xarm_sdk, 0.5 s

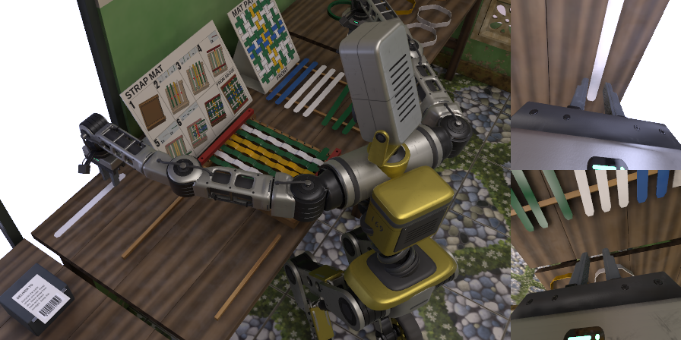R 618 -331 94, 0 1 -100, 88 47 0, 25. L 486 602 26, 0 0 -100, 88 47 0, 28. Base. Camera -579 691 1206, 58 -30 -76, -46 -89 0
right.set_servo_cartesian([617.7, -331.5, 94.2, 180.0, -0.4, 118.2])
right.set_gripper_position(193)
left.set_servo_cartesian([486.4, 602.5, 26.1, 179.9, 0.0, 118.3])
left.set_gripper_position(217)
base.move(0.0, 0.0, 0.0)

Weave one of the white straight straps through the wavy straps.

right.set_servo_cartesian([618.4, -330.6, 94.2, 180.0, -0.2, 118.1])
left.set_servo_cartesian([485.5, 602.9, 19.5, 179.8, 0.0, 118.2])
